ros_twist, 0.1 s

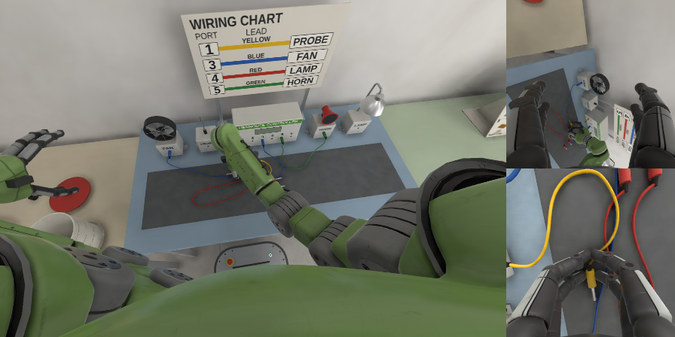R 470 -14 19, -2 -15 -99, -100 7 1, 0, tips 18 -6 147, 18 8 148, -18 13 147, -18 -15 147. L 396 440 349, 70 -11 -71, 69 -15 71, 126, tips 18 74 147, 18 -74 147, -18 -74 147, -18 74 147. Base. Head -9 63. Camera 94 -8 775, 45 -7 -89, -15 -99 0

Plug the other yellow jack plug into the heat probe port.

right_twist: {linear: {x: 0.000, y: 0.000, z: 0.000}, angular: {x: 0.00, y: 0.00, z: 0.00}}
right_gripper: {position: 0.000}
right_thumb: {thumb_x: 0.000, thumb_y: 0.000, thumb_z: 0.000}
right_index: {index_x: 0.000, index_y: -0.024, index_z: 0.005}
right_middle: {middle_x: 0.000, middle_y: 0.000, middle_z: 0.000}
right_ring: {ring_x: 0.000, ring_y: 0.000, ring_z: 0.000}
left_twist: {linear: {x: 0.000, y: 0.000, z: 0.000}, angular: {x: 0.00, y: 0.00, z: 0.00}}
left_gripper: {position: 0.126}
left_thumb: {thumb_x: 0.000, thumb_y: 0.000, thumb_z: 0.000}
left_index: {index_x: 0.000, index_y: 0.000, index_z: 0.000}
left_middle: {middle_x: 0.000, middle_y: 0.000, middle_z: 0.000}
left_ring: {ring_x: 0.000, ring_y: 0.000, ring_z: 0.000}
cmd_vel: {linear: {x: 0.000, y: 0.000}, angular: {z: 0.00}}
head: {pan: 0.00, tilt: 0.00}
